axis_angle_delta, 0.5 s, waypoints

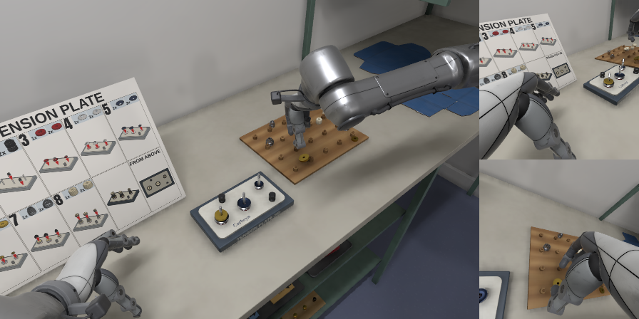R 560 -326 105, -8 9 -99, 80 -59 -12, 20, tips 15 25 122, 17 76 124, 7 47 80, -11 44 71. L 532 127 78, -6 -45 -89, -91 40 -15, 104, tips 9 10 133, 25 -112 135, 6 -113 135, -11 -113 131. Base. Camera 189 160 601, 56 -47 -68, -67 -74 -4

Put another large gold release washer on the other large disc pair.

right position: 0.6 -4.0 -0.8; rotation: -0.29 0.17 -0.94 16.9; gripper: 2.0; thumb: 0.0 0.0 0.0; index: 0.0 0.0 0.0; middle: 0.0 0.0 0.0; ring: 0.0 0.0 0.0
left position: 0.0 0.0 0.0
base: 0.0 0.0 0.0
